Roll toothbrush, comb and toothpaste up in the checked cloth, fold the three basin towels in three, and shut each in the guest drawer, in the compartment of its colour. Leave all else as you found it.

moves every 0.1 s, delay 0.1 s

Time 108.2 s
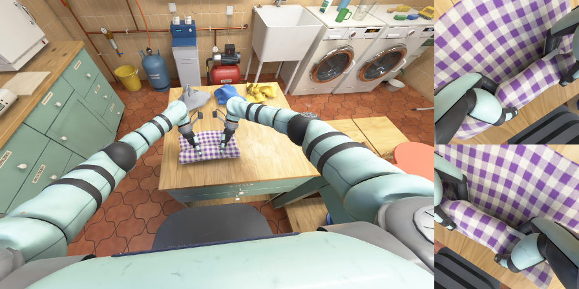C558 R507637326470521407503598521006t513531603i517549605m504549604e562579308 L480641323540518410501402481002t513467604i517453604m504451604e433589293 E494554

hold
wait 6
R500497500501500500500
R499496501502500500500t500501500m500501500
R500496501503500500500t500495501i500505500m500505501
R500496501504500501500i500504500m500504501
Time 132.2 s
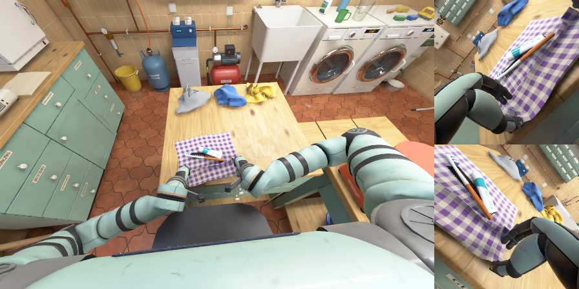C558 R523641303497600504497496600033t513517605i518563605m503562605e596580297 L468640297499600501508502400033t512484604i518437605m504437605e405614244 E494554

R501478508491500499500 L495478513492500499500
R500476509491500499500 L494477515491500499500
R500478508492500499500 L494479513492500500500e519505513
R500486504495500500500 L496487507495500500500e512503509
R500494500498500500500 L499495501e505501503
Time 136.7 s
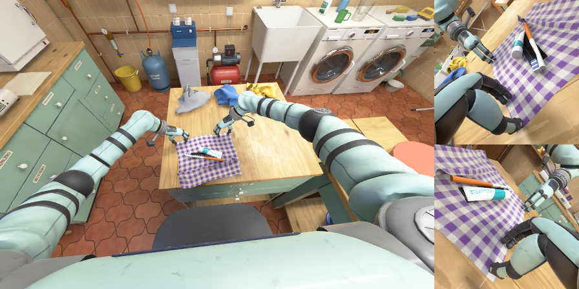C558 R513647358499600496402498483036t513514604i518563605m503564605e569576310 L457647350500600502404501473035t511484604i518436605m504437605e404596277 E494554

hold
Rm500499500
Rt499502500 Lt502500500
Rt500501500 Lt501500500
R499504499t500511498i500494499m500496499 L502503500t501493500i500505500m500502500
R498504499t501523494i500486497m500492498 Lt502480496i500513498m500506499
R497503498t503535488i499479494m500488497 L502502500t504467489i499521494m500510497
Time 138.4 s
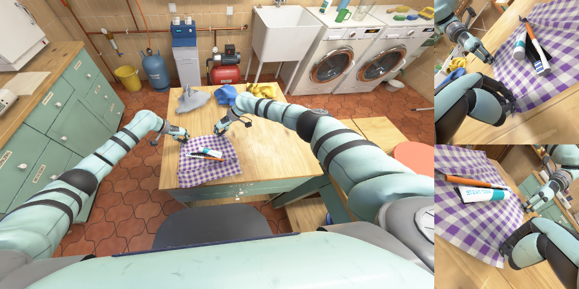C558 R510648357498600496402497482000t512542599i515544602m504543601e568576310 L460648350501600502404501472000t515460599i521453603m504453603e406597277 E494554

R499499498t500489506i502507503m500505504 L502500500t503479488i496519491
Rt500493506i501503503m500502504 Li499521490m500508497
Rm500501503 Lt505478487m500508496
Rt500498503i500499502m500499502 Li499522489
Rt500500502i500497501m500497502 Lm501509496
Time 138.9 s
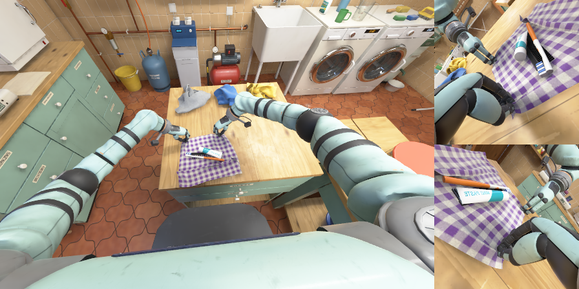C558 R510647357498600496402497482000t512540603i518545605m504543604e568576310 L461647350501600502404501472000t512460600i518452604m503455603e406597277 E494554

Rt500501501i500496500m500497501
Ri500494498m500496500
Rt501510496i499489496m500496498 Li499523489
Rt503524488i498481491m500492495 Lt505477486
Rt506536478i496474485m501488492
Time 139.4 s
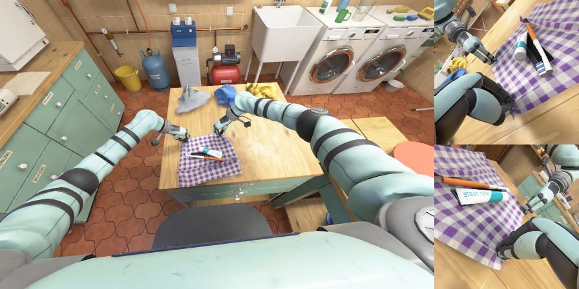C558 R510647357498600496402497482000t512540604i518543606m504540605e568576310 L461647350501600502404502472000t512460600i518452605m505455604e407597278 E494554

Rt506535478 Lt505476485i498523488m499509495
Rm502490495
Rt507528481m501491495 Lm500509495
Rt507525483
R502499499501501500500i497480488 L500499498
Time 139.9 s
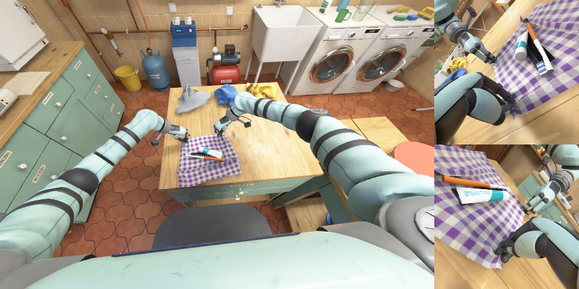C558 R510648357498600496402497482000t511550601i518537604m504534601e568576310 L461647350501600502404502472000t513460600i519453605m503456604e406596277 E494554

R502496499 L500496498501500501500t505475485
R501492498502500501500 L500492498502500501500
R501490497503500501500e509491502 L500490497502500501500
R502488495503500501500i497479487 L501489495503500501500m500509495
R502487493503500501500 L502487493504500501500i497524487
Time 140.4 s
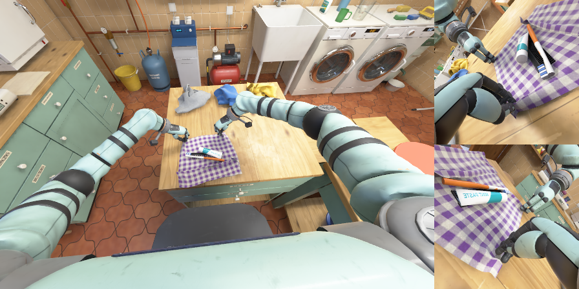C558 R510645356497600500401497483000t511550601i518538604m504534601e572573309 L461644349500600505404501472000t513459601i519452605m504456604e404596276 E494554

R502486492504500501500 L503486491504500500500
R502486492504500501500 L503486491504500500500
R502489493503500501500t502487504i500504502m499508504 L502489493503500501500
R502494496
R501498498 L500498499
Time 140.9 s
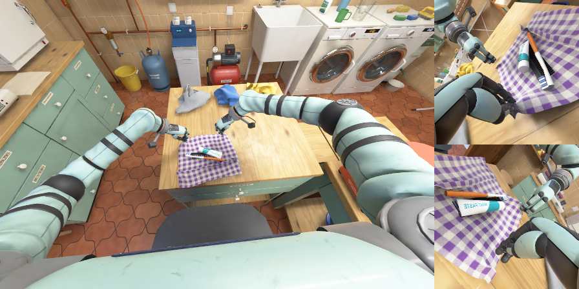C558 R511639353496600507402497483000t511547602i518540605m504534601e580568309 L462638346498599512404502472000t512459601i519452605m503456604e400596273 E494554

Rt502502498i499493497m500505502
Rt503505497i499491496m500504502
Rt503507497i498490496m500503502
Rt504516491i497485492m500500501
Rt504515491
Rt504506497i500491496m500504503
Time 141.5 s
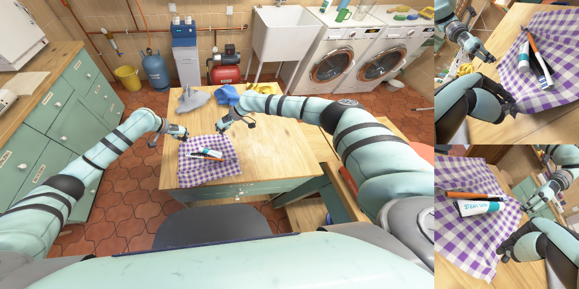C558 R511639353496600506402497483000t511547601i517539604m504533600e581568309 L462638346498599511404502472000t512459601i519452605m503456604e400595273 E494554

Rt504508496i499492496m500503502
R500499499
R500501501498500499500t502501499i498497498m500507503
R500504502496500499500t501494502i500502500m499508504
R500504503496500499500t501482504i501512502m499516505
R500504503496500499500t501486504i501508502m499512505
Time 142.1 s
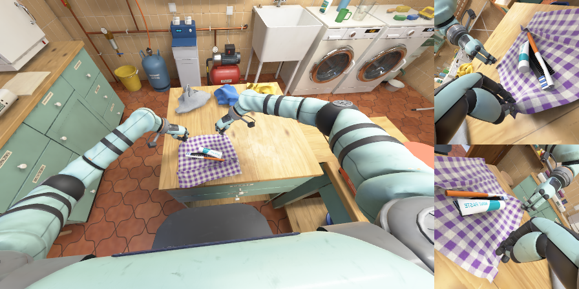C558 R511640354497600502402497483000t511547600i518537603m504534600e578569309 L462638346498599511404501472000t512459601i519452605m503456604e400595273 E494554

R501504503496500499500t501480505i501513503m499513505
R501505503497500499500t501475505i500518503m499522506
R500505501t501470505i501520503m499527506
R501505499t502469506i501526504m499531507
R501506499500500500500t501467507m499529509
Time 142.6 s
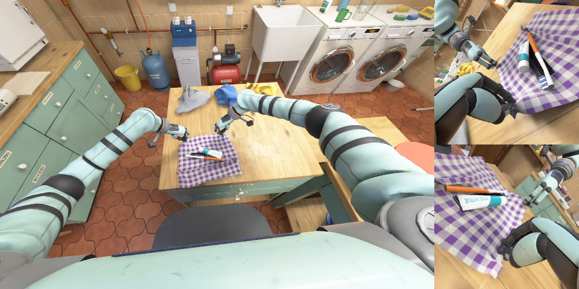C558 R511644355498600496401497483000t511547597i517539600m504537595e573572310 L462638346498599511404502472000t512459601i519452605m503456604e400595273 E494554

R501506499t501466508
R501504498m499526510
R501503498t501467509
R500503498
R499503498
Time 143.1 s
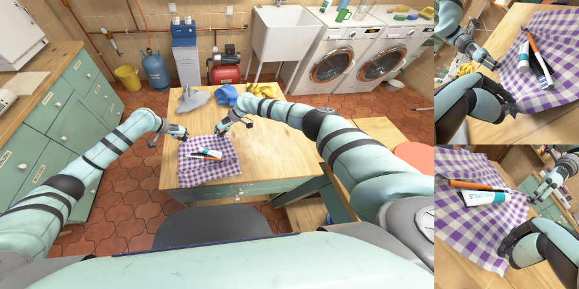C558 R512647355498600496401497483000t512546596i518542600m504540595e571575309 L462638346498599511404502472000t512459601i519452605m503456604e400595273 E494554

Rt500470507i500519504m500521508
R501502499t500481502i499511501m500506502
Rt500482501i499508500
Rt500481501i499509500
Rt500482500m500502500
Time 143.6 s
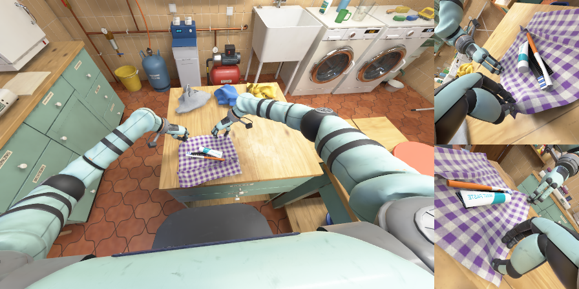C558 R511647356498600496401497483033t513520603i518566605m503564605e571575310 L462638346498599511404502472000t512459601i519452605m503456604e400595273 E494554

Rt500487501i500501500m500501500
Rt500496501i500495500m500499500 Lt505476485
R502503498t500500501
Rt500501501m500496500
R501503499t500502501i500495500 Lm501510495
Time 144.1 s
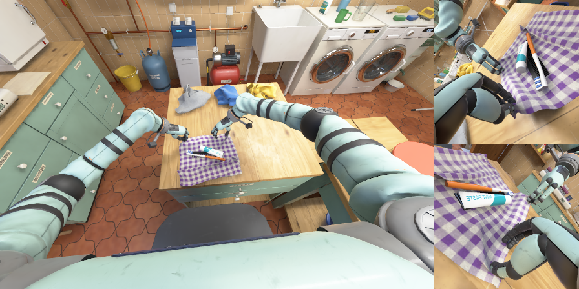C558 R511647355498600497401498483035t512516604i517565605m503563605e571575310 L462638346498599511404502472000t512459601i519452605m503456604e400595273 E494554

Rt500502501m500496500
R500502499t500503500i500495500m500496500 Lt505476485
Rt500503500i500496500m500496500 Li497524487
R499503499t500504500i500495500m500496500 Lt506475484
Rt500509500i500496500m500496500
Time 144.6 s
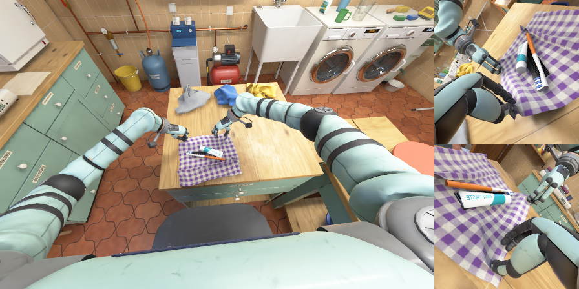C558 R511647356498600497401498483027t513519604i517559605m503557605e570575310 L462638346498599511404502472000t512459601i519454605m501456604e400595273 E494554

R499502498i500495500m500496500 Lm503510495
R498502498t500511500i500495500m500496500
Rt500504500i501495500m500496500
R500502497t500504500i501495500m500496500 Lt506475484i497522488
R500502497t500504500i500495500m500496500
